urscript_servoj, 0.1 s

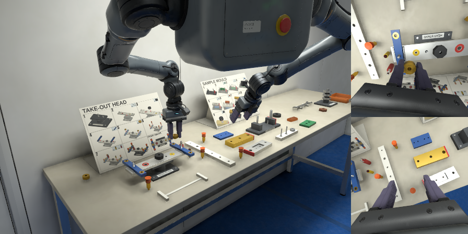R joints 4 76 -57 130 -8 -52 -92, 341 -306 195, 53 0 -85, 0 -100 0, 66. L joints 62 5 -93 73 -76 -25 151, 422 -14 143, 0 1 -100, 8 100 1, 28. Torso joints 670. Base. Camera -585 478 618, 85 -42 -33, -45 -89 -3
servoj([0.0658, 1.3243, -0.9872, 2.2692, -0.1319, -0.9128, -1.6024]) # right
rq_move(77) # right
servoj([1.0742, 0.0941, -1.6233, 1.2733, -1.3283, -0.4442, 2.6297]) # left
rq_move(178) # left
set_torso([0.670])
set_base([0.000, 0.000, 0.0000])

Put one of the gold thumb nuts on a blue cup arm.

servoj([0.0666, 1.3244, -0.9862, 2.2703, -0.1349, -0.9122, -1.5995]) # right
servoj([1.0500, 0.0078, -1.6420, 1.1494, -1.2761, -0.4434, 2.6033]) # left
rq_move(255) # left
